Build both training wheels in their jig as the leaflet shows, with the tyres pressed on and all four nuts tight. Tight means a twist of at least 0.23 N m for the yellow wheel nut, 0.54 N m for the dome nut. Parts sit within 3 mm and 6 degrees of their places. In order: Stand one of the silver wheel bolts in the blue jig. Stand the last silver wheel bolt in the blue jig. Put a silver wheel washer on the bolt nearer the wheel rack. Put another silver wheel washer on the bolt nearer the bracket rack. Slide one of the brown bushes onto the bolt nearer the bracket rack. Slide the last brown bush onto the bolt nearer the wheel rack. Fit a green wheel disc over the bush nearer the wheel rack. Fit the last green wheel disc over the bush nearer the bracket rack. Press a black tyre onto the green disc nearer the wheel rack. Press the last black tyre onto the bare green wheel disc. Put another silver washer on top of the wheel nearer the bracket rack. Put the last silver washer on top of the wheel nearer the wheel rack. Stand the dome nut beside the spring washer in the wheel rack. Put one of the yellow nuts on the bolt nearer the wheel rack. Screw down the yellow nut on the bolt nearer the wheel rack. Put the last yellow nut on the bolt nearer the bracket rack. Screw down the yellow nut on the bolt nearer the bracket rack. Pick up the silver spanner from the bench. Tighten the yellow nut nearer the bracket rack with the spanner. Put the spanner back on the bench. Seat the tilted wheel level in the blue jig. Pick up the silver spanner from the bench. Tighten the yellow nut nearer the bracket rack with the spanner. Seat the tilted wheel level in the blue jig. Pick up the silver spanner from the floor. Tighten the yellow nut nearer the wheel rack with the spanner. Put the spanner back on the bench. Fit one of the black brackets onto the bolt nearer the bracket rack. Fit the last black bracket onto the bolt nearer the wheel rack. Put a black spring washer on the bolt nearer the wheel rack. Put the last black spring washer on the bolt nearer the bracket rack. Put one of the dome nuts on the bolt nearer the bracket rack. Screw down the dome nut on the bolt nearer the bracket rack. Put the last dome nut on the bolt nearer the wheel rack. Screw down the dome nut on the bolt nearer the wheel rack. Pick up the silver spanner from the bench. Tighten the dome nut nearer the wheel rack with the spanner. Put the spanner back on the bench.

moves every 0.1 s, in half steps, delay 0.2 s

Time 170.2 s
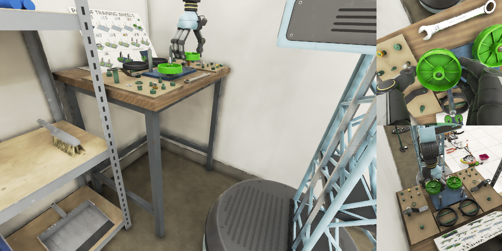C529 R504529489500600500418500443100t500437676i530552678m500560678r470553679e551365442

R500506500
R500508500
R500506500
hold
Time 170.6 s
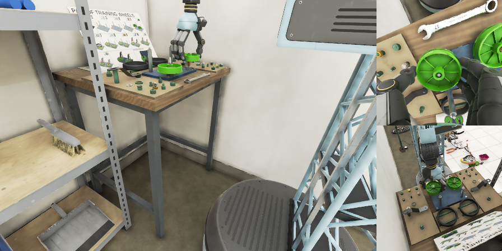C529 R504530489500600500418500443100t500437676i530552678m500560678r470553679e551365443

hold
hold
R500506498
R500512498
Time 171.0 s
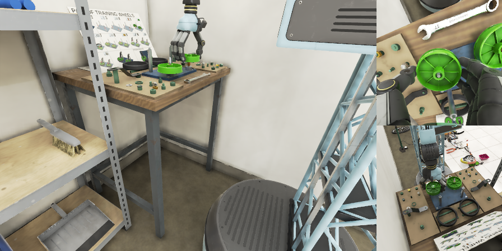C529 R504531489500600500418500443100t500437676i530552678m500560678r470553679e551366443

R500516500
R500514500
R500514500
R500512500
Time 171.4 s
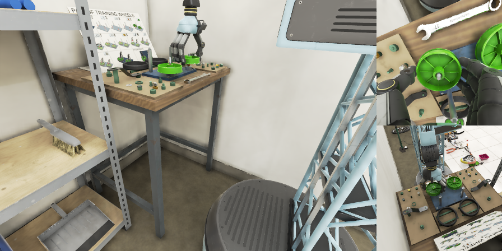C529 R504533489500600500418500443100t500437676i530552678m500560678r470553679e549367444

R500510500
R500508500
R500508500
R500508500
